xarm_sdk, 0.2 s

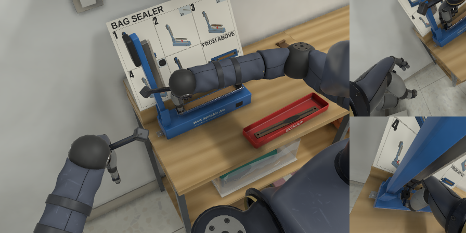R 580 98 88, 0 1 -100, 96 -29 0, 22, tips 13 28 124, 24 65 125, 6 65 125, -9 40 64, -21 40 57. L 398 358 183, 0 0 -100, -100 0 0, 70, tips 15 -5 124, 24 -89 125, 7 -89 125, -10 -40 66, -21 -39 60. Base. Camera -74 310 810, 64 -19 -74, -41 -90 -12
right.set_servo_cartesian([579.9, 97.8, 88.5, -180.0, -0.4, 72.9])
right.set_gripper_position(195)
right.move_thumb(13.4, 27.7, 124.0)
right.move_index(23.7, 64.9, 125.0)
right.move_middle(6.4, 64.6, 124.8)
right.move_ring(-9.5, 39.9, 63.7)
right.move_little(-21.1, 39.5, 57.1)
left.set_servo_cartesian([398.0, 357.9, 183.3, 179.9, 0.0, -90.0])
left.set_gripper_position(616)
left.move_thumb(14.7, -4.6, 123.9)
left.move_index(23.8, -88.9, 125.1)
left.move_middle(6.6, -89.3, 125.0)
left.move_ring(-9.7, -40.2, 66.1)
left.move_little(-21.5, -38.8, 59.7)
base.move(0.0, 0.0, 0.0)

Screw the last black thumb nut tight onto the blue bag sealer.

right.set_servo_cartesian([580.6, 96.3, 88.4, -179.9, -0.1, 91.4])
right.set_gripper_position(243)
right.move_thumb(14.4, 25.7, 124.0)
right.move_index(23.8, 68.0, 124.9)
right.move_middle(6.4, 66.8, 124.7)
right.move_ring(-9.5, 39.9, 63.3)
right.move_little(-20.9, 39.6, 57.3)
left.set_servo_cartesian([398.1, 357.0, 183.6, 179.9, 0.0, -90.1])
left.set_gripper_position(617)
left.move_thumb(14.6, -4.5, 123.9)
left.move_index(23.7, -88.3, 125.1)
left.move_middle(6.6, -88.8, 125.0)
left.move_ring(-9.7, -39.9, 65.7)
left.move_little(-21.1, -38.9, 59.2)
